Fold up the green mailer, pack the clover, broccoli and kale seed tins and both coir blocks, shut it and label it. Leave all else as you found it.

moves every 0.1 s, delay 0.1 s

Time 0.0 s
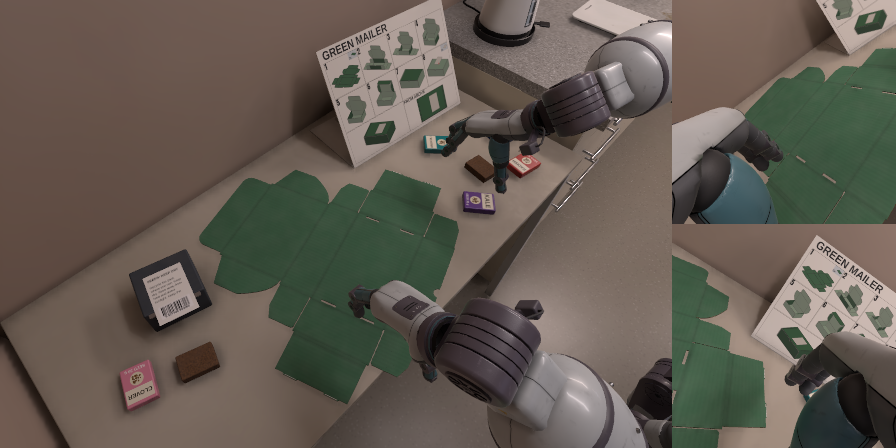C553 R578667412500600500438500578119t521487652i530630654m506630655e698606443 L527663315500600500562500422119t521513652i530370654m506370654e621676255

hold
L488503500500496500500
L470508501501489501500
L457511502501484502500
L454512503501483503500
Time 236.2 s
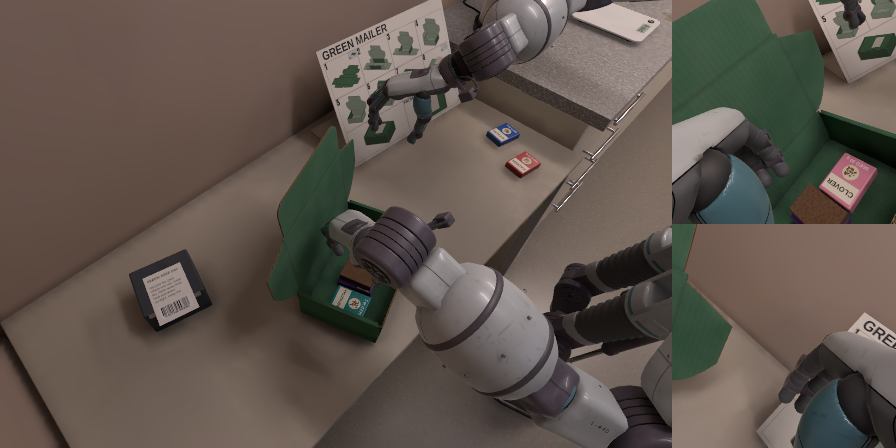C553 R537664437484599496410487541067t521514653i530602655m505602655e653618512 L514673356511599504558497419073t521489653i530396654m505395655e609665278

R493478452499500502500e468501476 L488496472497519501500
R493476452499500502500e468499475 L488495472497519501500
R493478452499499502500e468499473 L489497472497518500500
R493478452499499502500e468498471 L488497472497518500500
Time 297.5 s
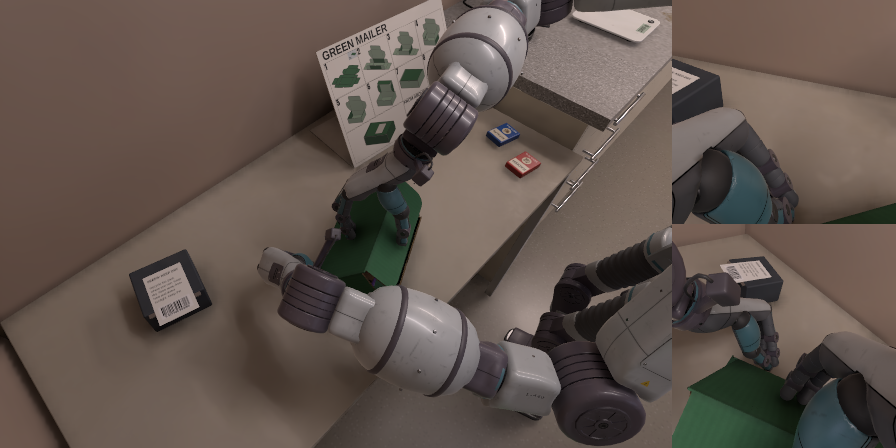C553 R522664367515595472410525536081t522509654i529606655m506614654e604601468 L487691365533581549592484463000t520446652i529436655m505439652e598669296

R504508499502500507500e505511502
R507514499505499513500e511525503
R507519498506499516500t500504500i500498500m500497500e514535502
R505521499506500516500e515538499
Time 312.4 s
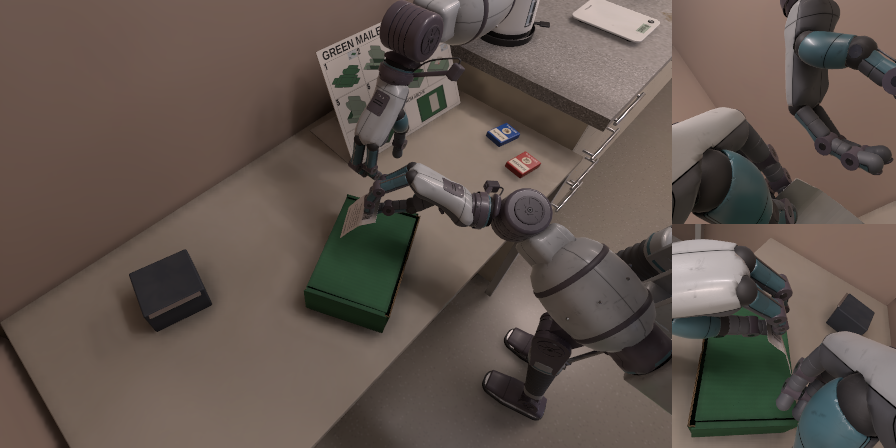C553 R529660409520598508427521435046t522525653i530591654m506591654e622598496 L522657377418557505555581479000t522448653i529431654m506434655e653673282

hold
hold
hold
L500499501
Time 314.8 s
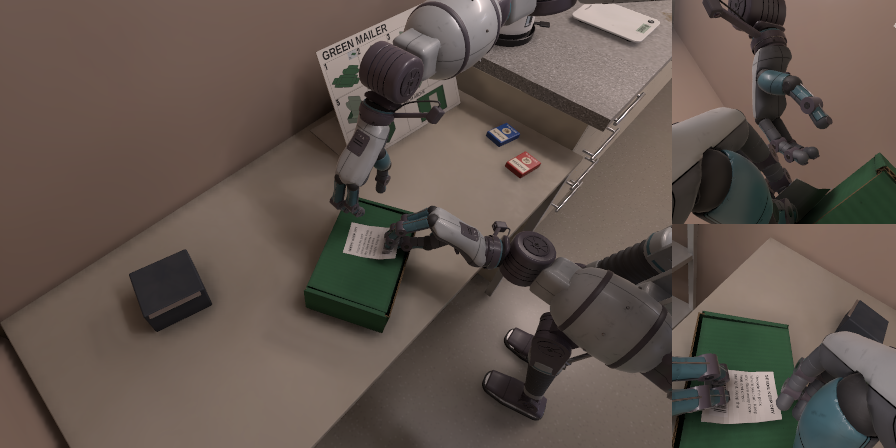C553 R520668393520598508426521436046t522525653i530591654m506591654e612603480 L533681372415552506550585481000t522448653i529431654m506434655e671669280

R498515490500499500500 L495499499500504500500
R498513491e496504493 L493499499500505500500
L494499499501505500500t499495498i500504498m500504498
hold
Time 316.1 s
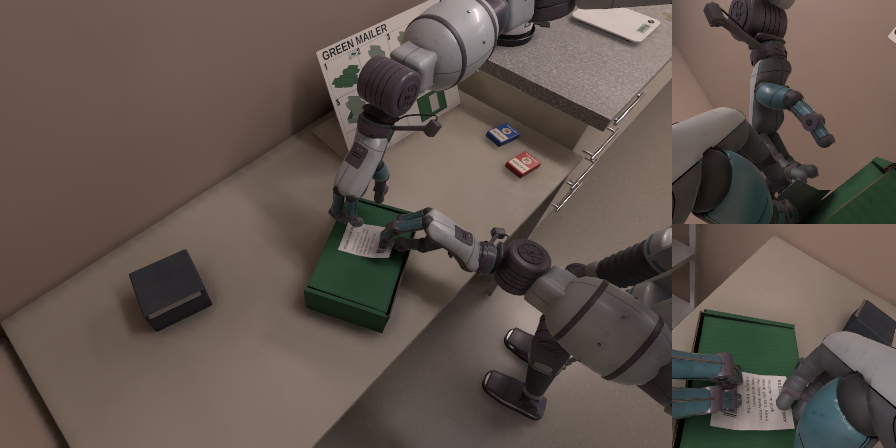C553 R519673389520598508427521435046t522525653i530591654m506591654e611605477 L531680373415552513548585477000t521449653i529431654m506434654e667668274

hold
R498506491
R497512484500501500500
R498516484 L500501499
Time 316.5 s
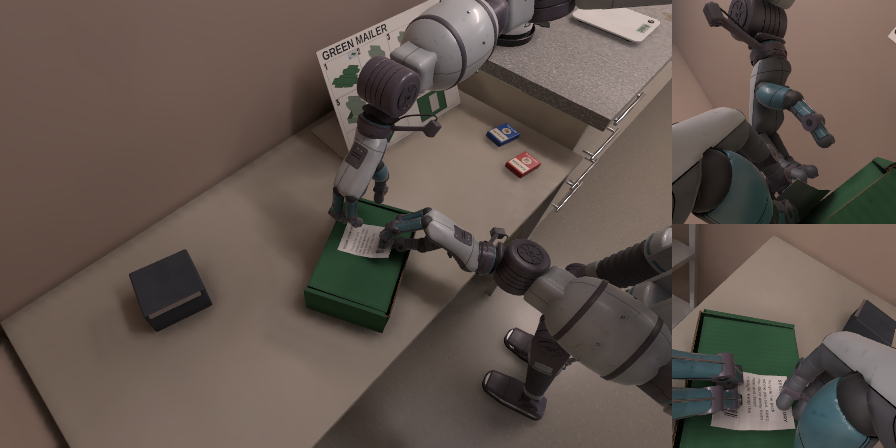C553 R519673389520598508426521436046t522525653i530591654m506591654e610605476 L530680373415552513548585477000t521449653i529431654m506434654e666668275

R498515492
R499515498
R500515500
R501509500
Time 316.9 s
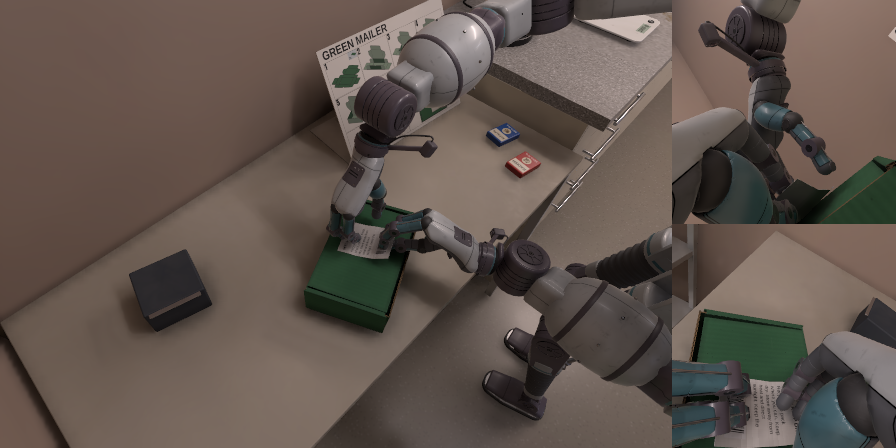C553 R518680384521597508426521436046t522525653i530591654m506591654e609609472 L530680372415552513548585478000t521449653i529431654m506434654e667668274

Lt500492498
R501506501 Lt500490497i500503499
Rm500503502 Lt500489497i500504499m500505498
Rm500504502 L500499500t500492498i500503499m500504499
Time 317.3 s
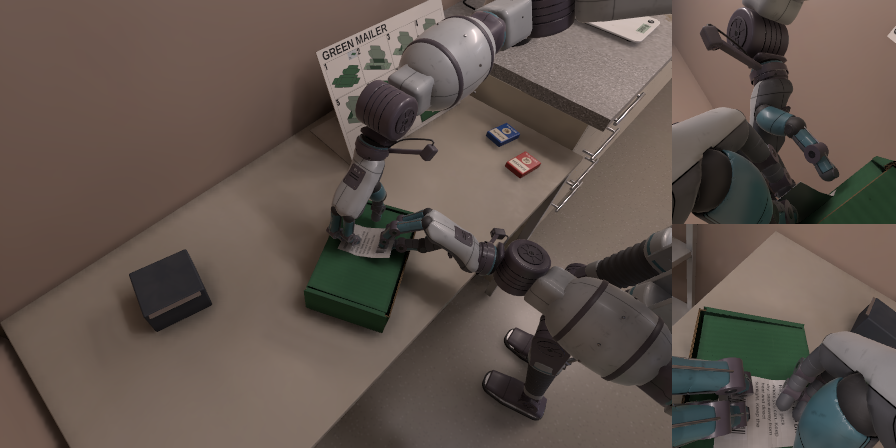C553 R518681384519598508426520436044t522525653i530590654m506589653e610610472 L531680372415552513548585477000t521450653i529432654m506434654e667668274

L499496500t500498499i500501499m500502499
Ri500502501m500505502 L499494500t500501500i500500499m500500499
Lt500501500i500499500
Rm500506503 Lt500501500m500499500
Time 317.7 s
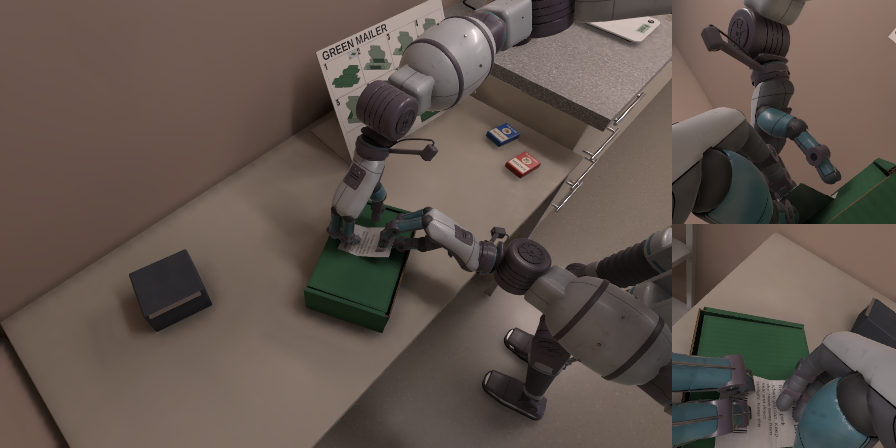C553 R518681384519598507426519436044t522525653i530590654m506589653e610610472 L530679372415552513548585477000t522451653i530432653m506433654e666668274

Rm500507503 Li500498500m500498500
Lt499503499i500497500m500496500
Ri500503501m500507503 Lt499508499i500492500m500492500
Rm500508503 Lt499510499i500491501m500492501
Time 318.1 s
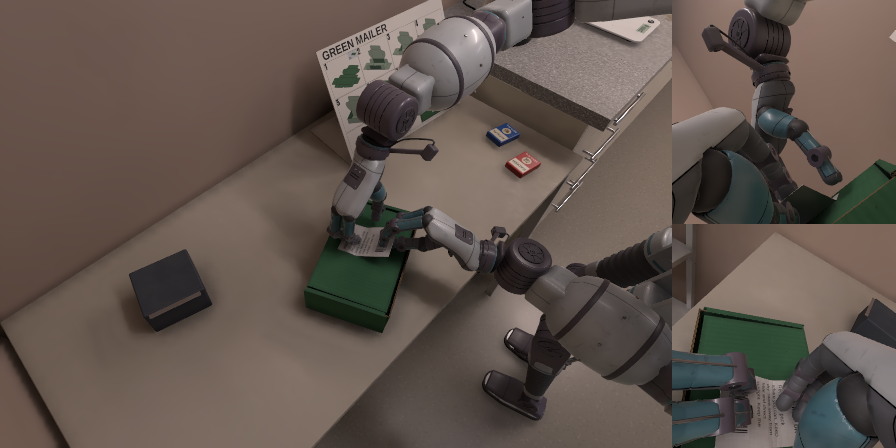C553 R518681384519598507426519436045t522525653i530590655m506589654e610610472 L531679372415552513548585477002t522453654i530430653m506431654e666668274

Lt499509499i500494501m500494501
Rm500509503 Lt499506499i500498501
Ri500503500 Li500501500
Li500501500
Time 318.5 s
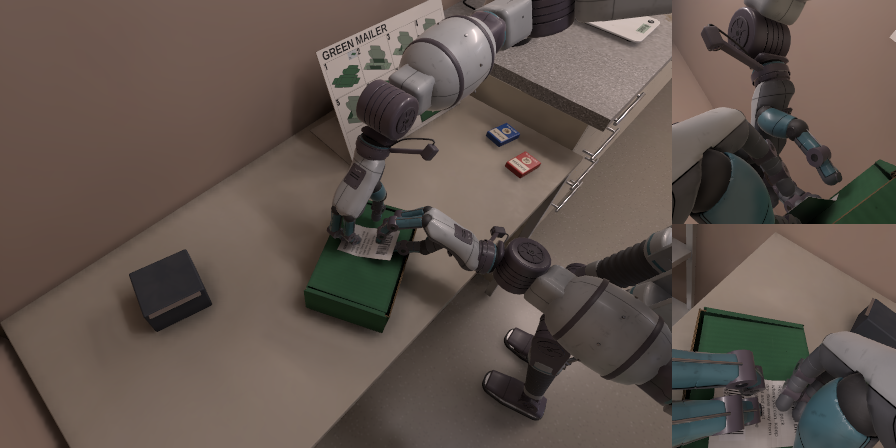C553 R518681384519598508426519436045t522525653i530590655m506589654e610610472 L530679373415551513548585478022t522464653i530422654m506423655e666668275

Rm500510503 Lt499500500
Ri500503500 Lt498499500
Ri500503500m500511503 L502499499t498498500
Ri500503500 L506499498
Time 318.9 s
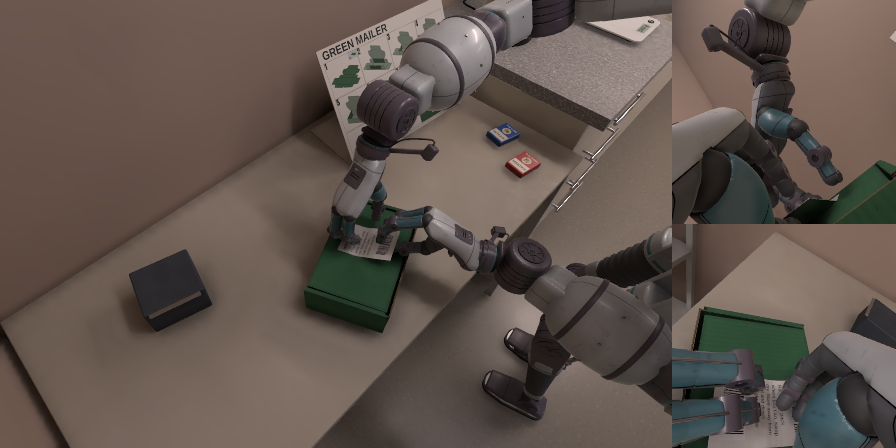C553 R518681384519598508426519436045t522525653i530591655m506590654e610610472 L530679372415551513548585478022t522465653i530423654m506423655e666668274

Rm500511503 L510499496t499498500
Rm499512503 L513498495t498497500
L515497494
L518496491
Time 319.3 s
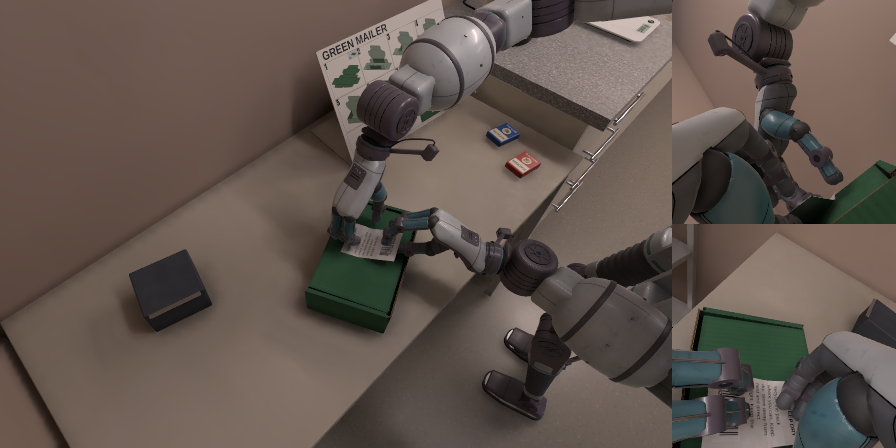C553 R518681384519598508426519436046t522525653i530592654m506591654e610610472 L534679371415551513548585478020t522463653i530423654m506423655e669666273

Ri500502501m499509503 L520494488t498498500
Ri500500501m499509503 L522491483t500499500
Ri500499500 L523489479t501500500
L524488477
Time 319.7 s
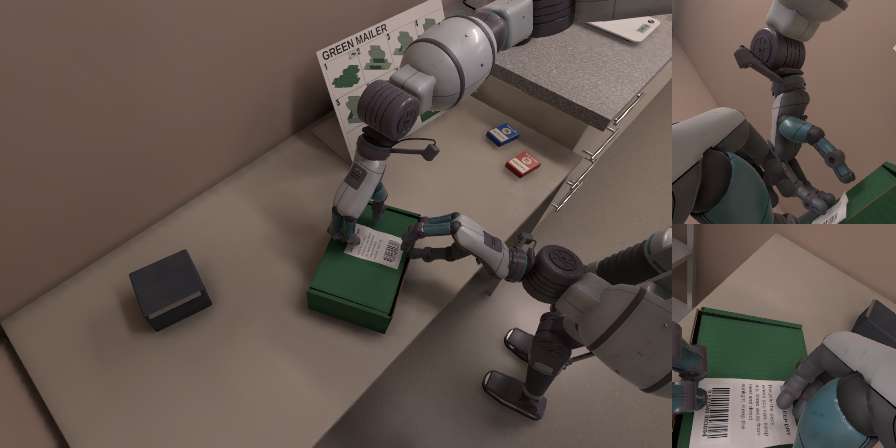C553 R518681384519598508426519436047t522525653i530593655m506592654e610610472 L543675365415552513548585477018t520461653i530423654m506423655e676661267

Ri500499500m499508503 L522488478
Ri500499500 L514493486
L504498495
hold
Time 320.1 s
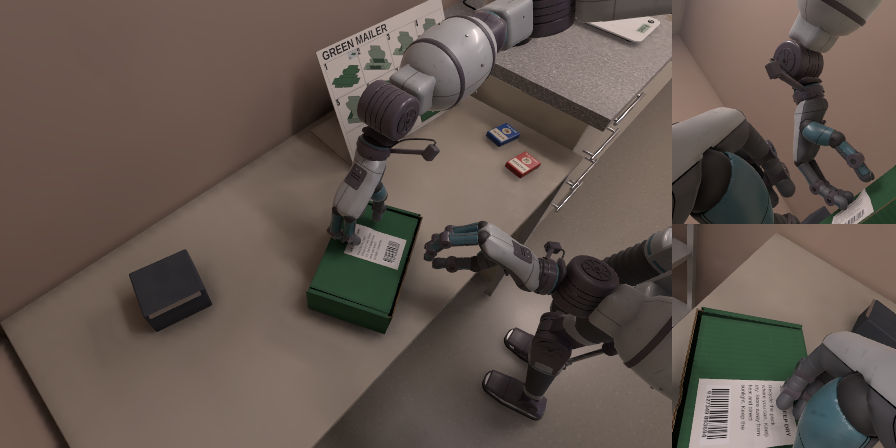C553 R519681383519598508426519436047t522525653i530592655m506592654e610610472 L551671358416552514548585477018t521461653i530423654m506423655e684651259

hold
Rm499508503
hold
L488501498499499497500
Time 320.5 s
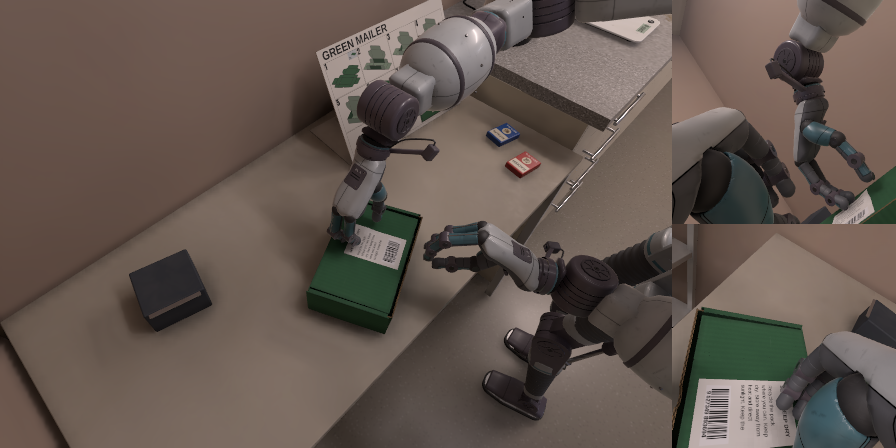C553 R518681383519598508426519436047t522525653i530592655m506592654e610610472 L551671358415552513548585477018t521461653i530423654m506423655e684651259

L469502494497497493500e482513506
Rm499507503 L455503492496496489500e459514498
L450503490495496488500e440508487
L454505492495496489500e439504485
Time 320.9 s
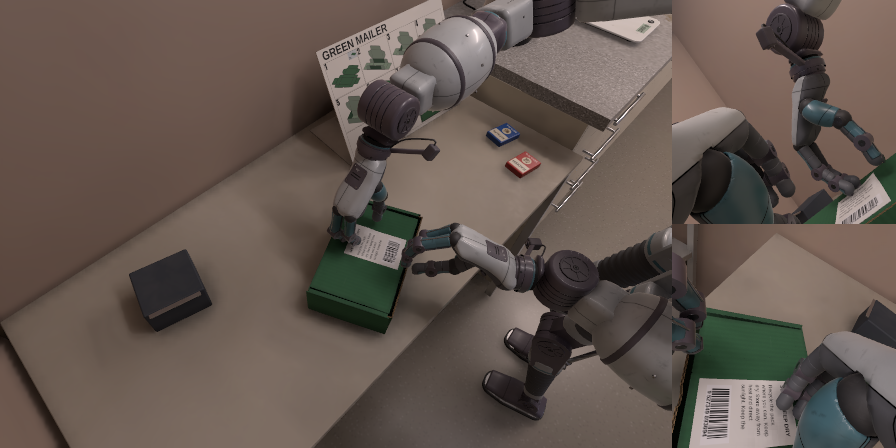C553 R519681384519598508426519436047t522525653i530592655m506592655e610610472 L538672355421561508557578476018t521461653i530423654m506423655e676655260

L462509495496497491500
L473511499497498494500
L485513501
L493514502
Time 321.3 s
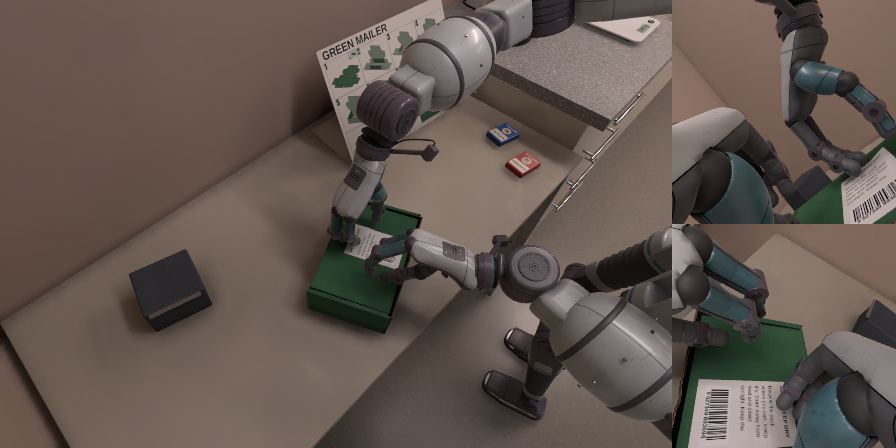C553 R518681383519598508426519436046t522525653i530591655m506591654e610610472 L524676353427569502566570475018t521461653i530423654m506423655e654656256

L498515501
L499511501
hold
Lt501503501
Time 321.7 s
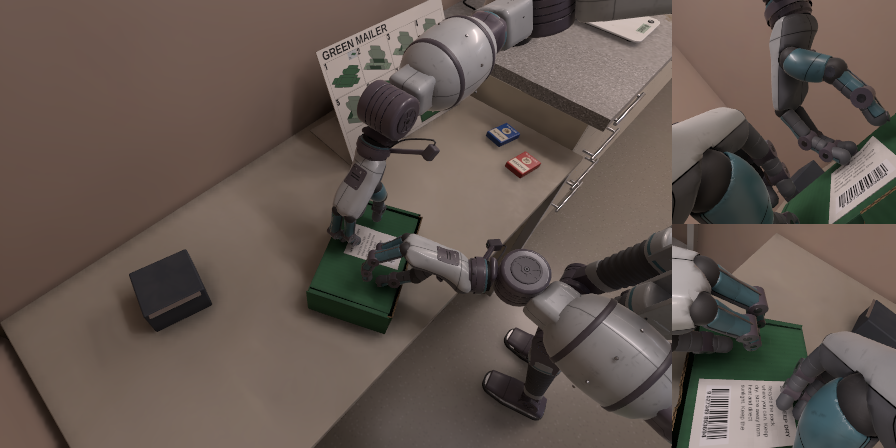C553 R518681383519598508426519436047t522525653i530591655m506592655e610610472 L523680354427569501566570475015t520458652i530423654m506423655e654658258

L498503500t502504501
Lt502505501
R499507503m499507502 Lt502506502
R497507504 Lt502507502
R495507506
R494507507 Lt502508502
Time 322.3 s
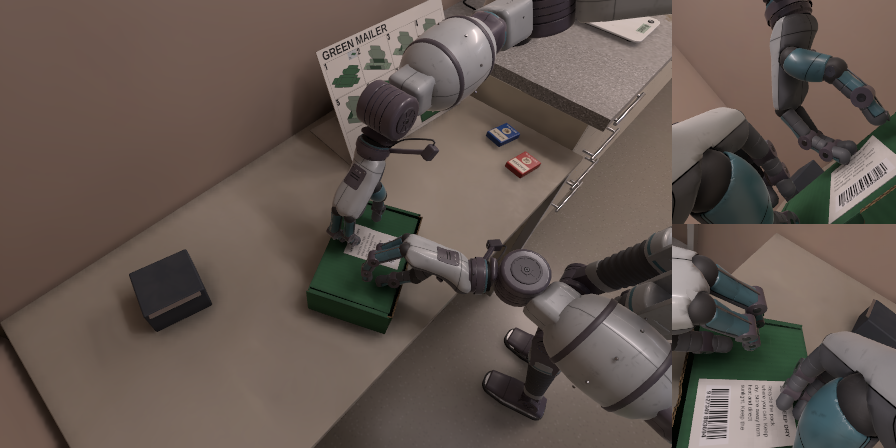C553 R518681384519598508426519436046t522525653i530591655m506591654e610610472 L523680354427569501566570475015t521458652i530423654m506423655e654658257

R494506507 Lt502509502
R494506506 Lt502510502
R494507505
R496507504 Lt502511502
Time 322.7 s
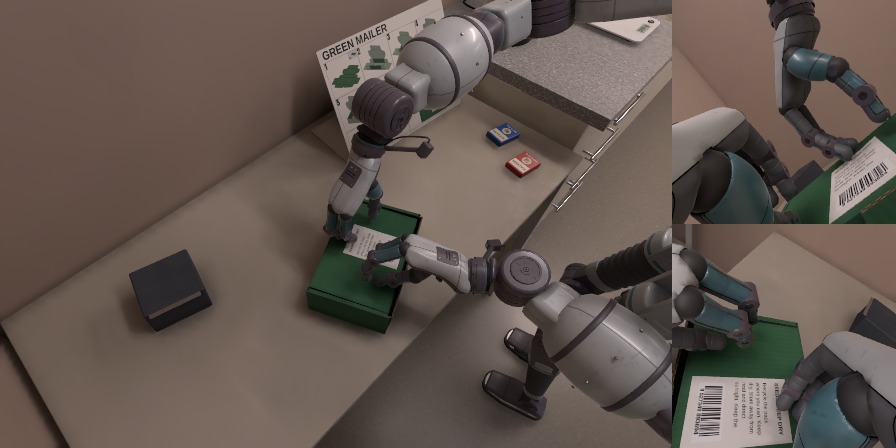C553 R516681385519598508426520436046t522525653i530591655m506591654e610610471 L523680354427569501566571475015t521458653i530423654m506423655e654658258

Ri500501500m498508503 Lt502512502
hold
Lt501513502
R501505503 L500499501t501513503
R506504502i500502500m499509504 L500490500e499498497
R510503500501502499500i500501500e502497507 L504484494t501512502
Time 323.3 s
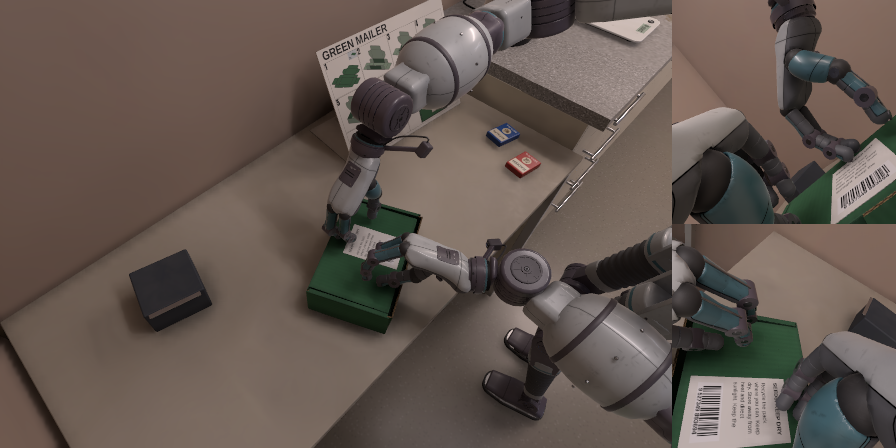C553 R516681385519598508426520436047t522525653i530591655m505592654e610610471 L523679354427569502566571475020t522463654i530423654m506423655e654658257

R513503498 L511483484t501506501
R515504497i500499500m501505502 L517483476t499494499
R516505495m502502501 L521486472t499491498
R517505494m502501500 L522487471t499491498e532475483
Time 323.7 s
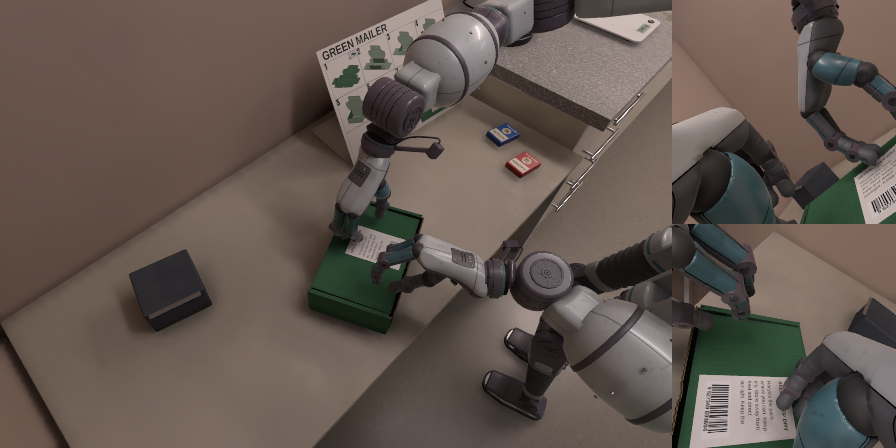C553 R521680384518598508425519437049t522525653i530591655m504597656e611609475 L528672347428569502567570475025t522469655i530423654m506423655e657651251

R519505492m502499500 L521487472
R522505492m502498500 L517490478
R523504492m501498500 L508495489
R523504492m501498500
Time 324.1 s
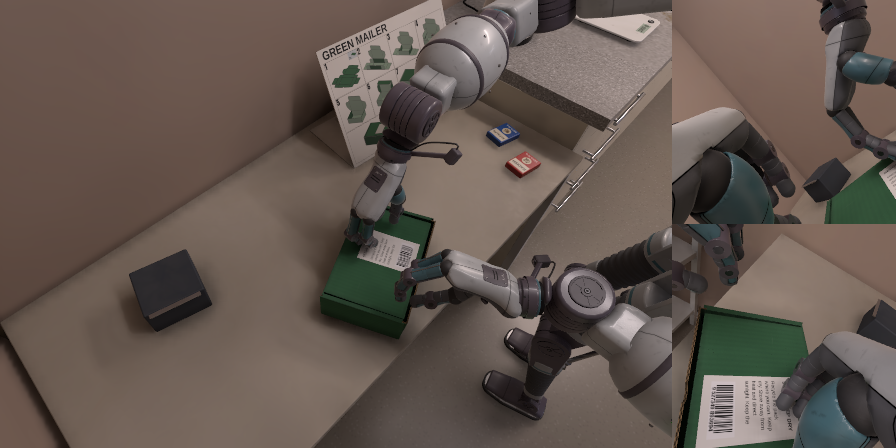C553 R528680381518598508425519437048t522525653i530591655m506594655e613610477 L536667336428569502566570475019t522462653i530423654m506423655e670640243

R522504492
R521504493m500499500e504501504
R519503493e503500504
R516504494
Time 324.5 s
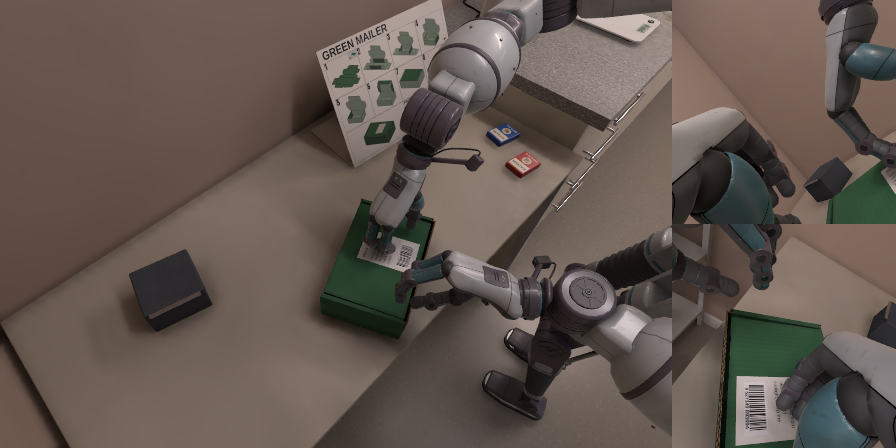C553 R537681378519598508425520437046t522525653i530591655m506592655e615611480 L536667336428569502566570475019t522462653i530423654m506423655e670640243

R513506495
R509506497
hold
hold
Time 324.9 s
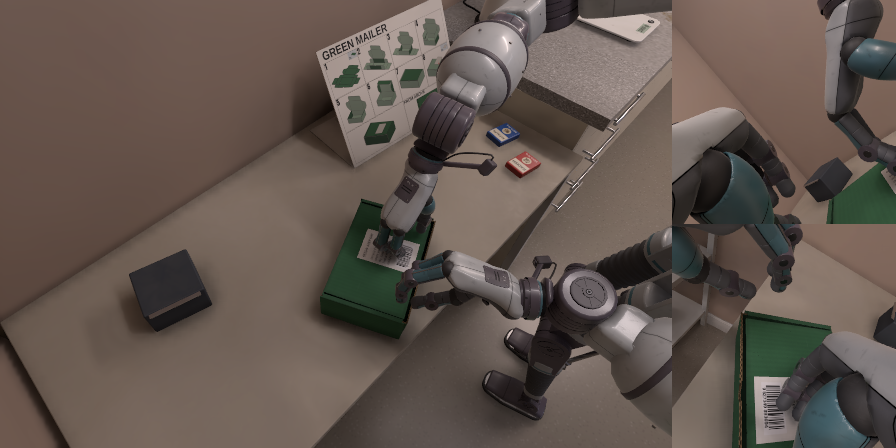C553 R541681376519598508425520437045t522525653i530591655m506590654e616612481 L536667336428569502566570475019t522462653i530423654m506423655e670640243

Rm500503501
hold
Ri500501500
Rm500504502
R502501500500499498500
R502493499500498498500
R506490497
R512492494500499499500m500501500
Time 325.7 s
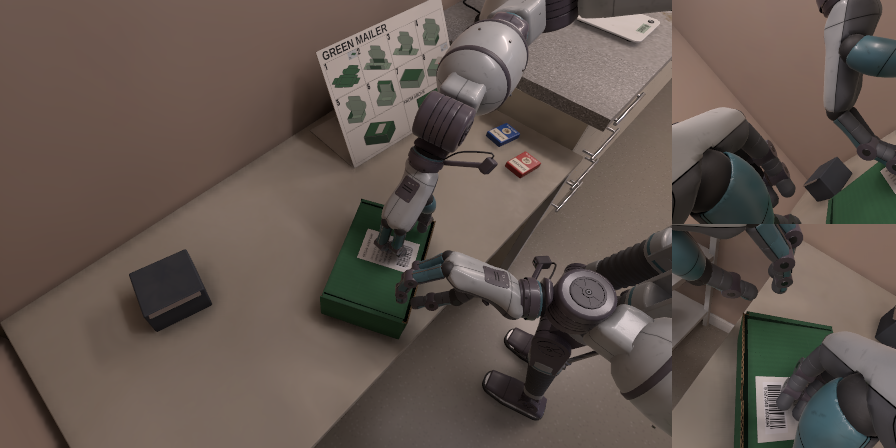C553 R542680376520598508426520436047t522525653i530591654m506593655e616612481 L536667336428569502566570475019t522462653i530423654m506423655e670640243

R515500494m500498499
R511505496
R505509499
R501511500
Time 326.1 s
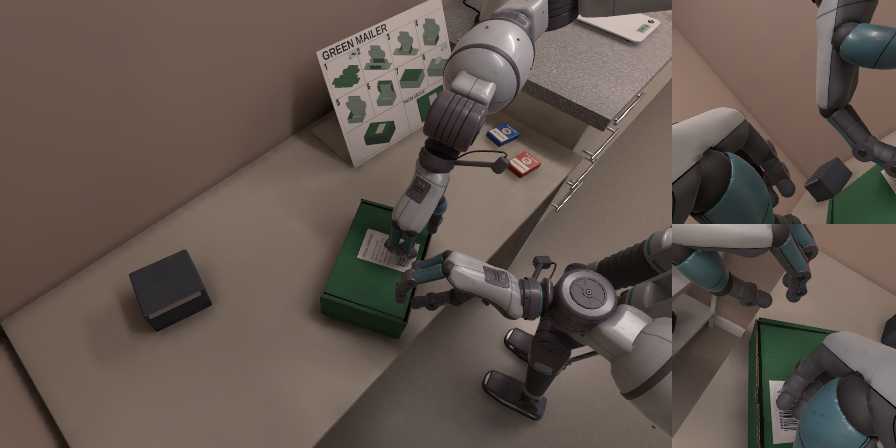C553 R546679374520598508426521436047t522525653i530591654m506592655e617612482 L536667336428569502566570475019t522462653i530423654m506423655e670640243

R500510500
hold
R498504502
R492504504m500502501
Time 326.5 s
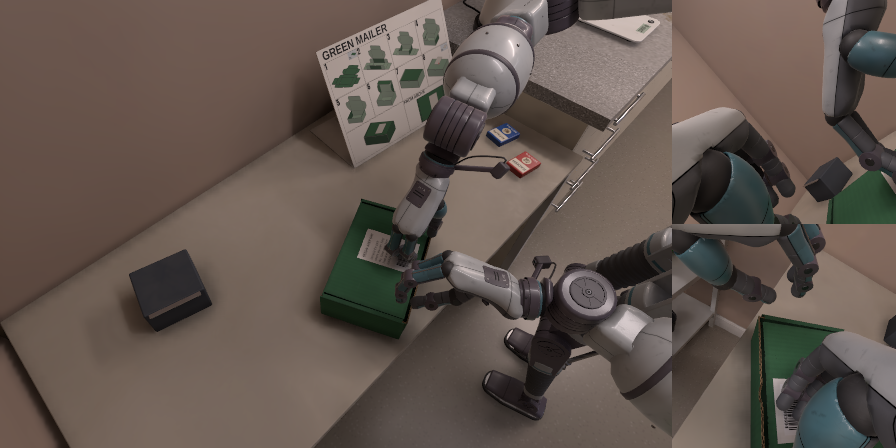C553 R546682374520598508426520436045t522525653i530591654m506590654e617613481 L536667336428569502566570475019t522462653i530423654m506423655e670640243

R486504506e496496497
R483503507m500504502
R483503507i500502501m500505502
R484503507m499506502
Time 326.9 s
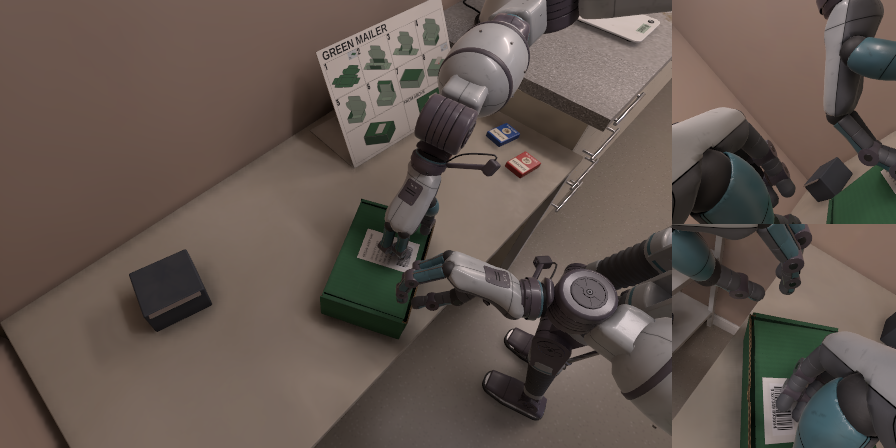C553 R542682375520598508426520435044t522525653i530590654m506588653e616612480 L536667336428569502566570475019t522462653i530423654m506423655e670640243

R487504506i500503501
Rm499507503
hold
Ri500504501m500508503
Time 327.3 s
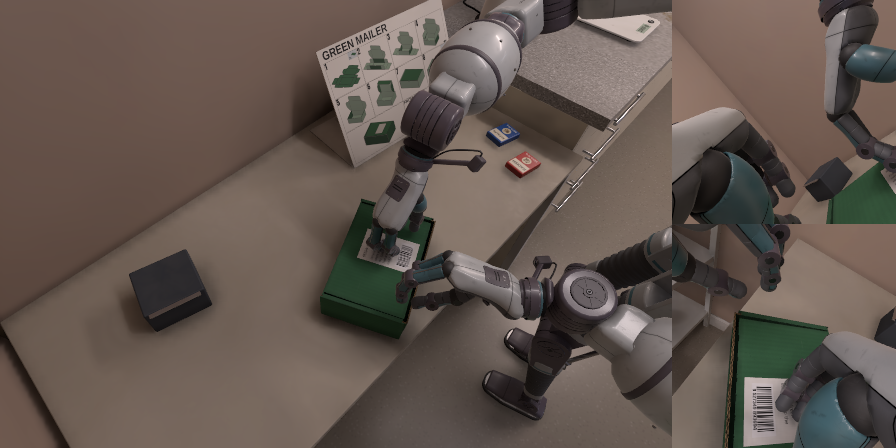C553 R537681377520598508427520435044t522525653i530589655m506589654e615612479 L536667336428569502566570475019t522462653i530423654m506423655e670640243

hold
R498499502i500504500m499509502 L499499498t500503500i500496500m500495500
R497488501i499505500 L498496496t500507500i500492500m500492500
R495478502i499502500m499508502 L496494494t500510500i500489500m500489500
R492473507i500499500m500499500 L497493493t500511500i500489500m500489500
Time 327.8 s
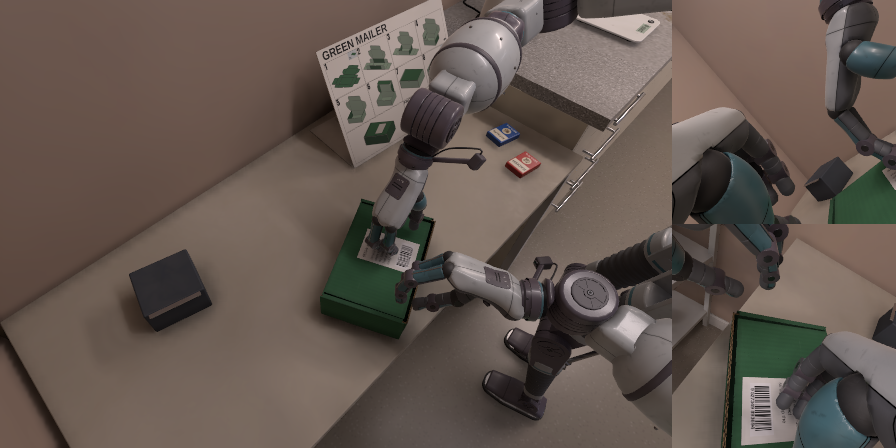C553 R537680378520598508426521436049t522525653i530593655m505596656e615611480 L536667336428569502566570475026t522465653i530419654m506419655e670639242

R489473517i500497500m501495499e498481509 L498493492t500511500i500489500m500489500
R484473528m501494499e500480513 L498493493t500511500i500489500m500489500
R479471536m501496499e502480514 L497493494t500512500i500489500m500489500
R477473538m500498499e502483513 L497493493t500511500i500490500m500490500
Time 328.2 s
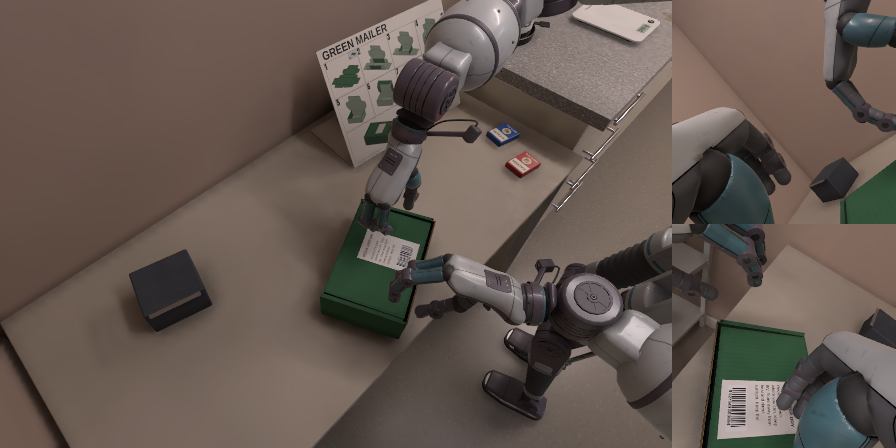C553 R532668384520598509426521436047t522525653i529592655m506593655e614603483 L535663333428569502566570475053t521478653i530405654m506405655e669635240

R482479530e502486509 L498495494
R492491514 L499498497
hold
hold
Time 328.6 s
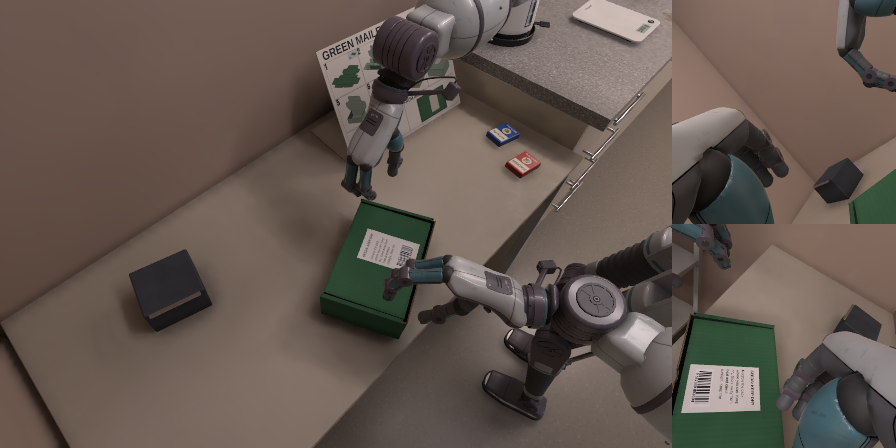C553 R525659396520598508426521436046t522524653i529591655m506591654e615598487 L534661331428569502566570474073t521489653i530395654m506395655e668633238

hold
L500500500
R500500500
hold
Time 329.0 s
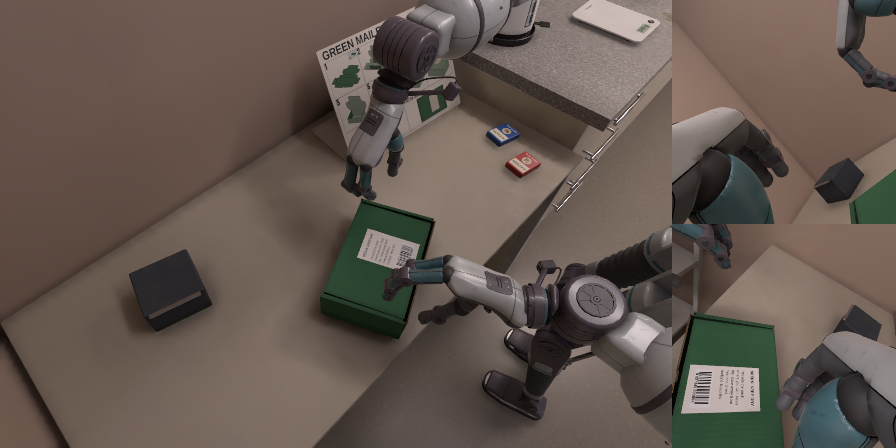C553 R525659396520598508426521436046t522524653i529591655m506591654e615598487 L534661331428569502566570475073t521489653i530395654m506395655e668633238

hold
hold
hold
hold
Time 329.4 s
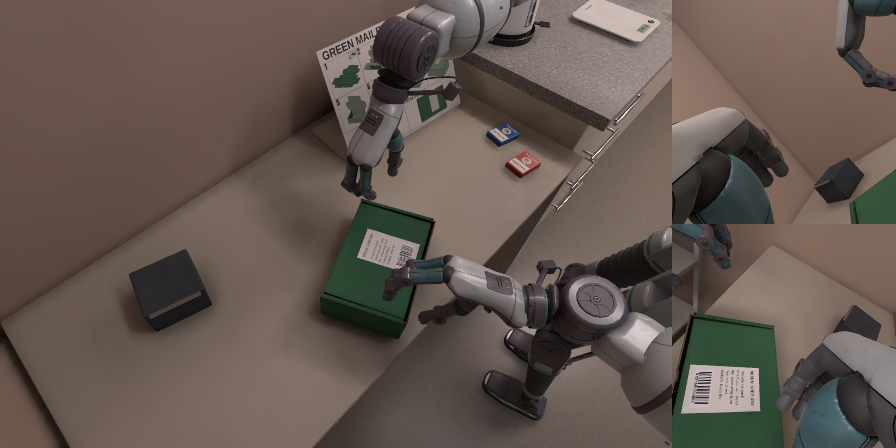C553 R525659396520598508426521436046t522524653i529591655m506591654e615598487 L534661330428569502566570475073t521489653i530395654m506395655e669633238

hold
hold
hold
hold
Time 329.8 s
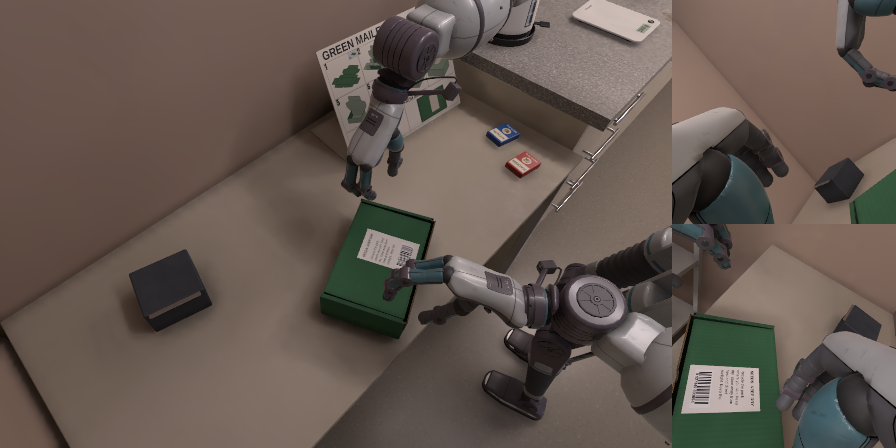C553 R525659396520598508426521436046t522524653i529591655m506591654e615598487 L534661330428569502566570475073t521489653i530395654m506395655e669633238

done
